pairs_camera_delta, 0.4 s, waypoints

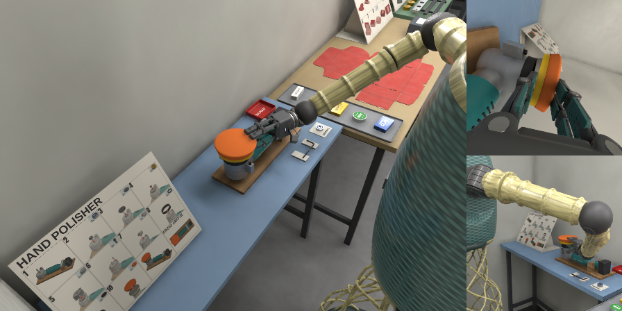R 64 -57 1155, -84 41 -35, -5 -70 -71, 35. Base. Camera 929, -4 -71 -71

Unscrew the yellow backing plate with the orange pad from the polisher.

position x=+0 y=-4 z=+3 rotation rx=-0.1 ry=+0.4 rz=+1.3 grip=+15 | base forward=+0 left=+0 turn_left=+0.0
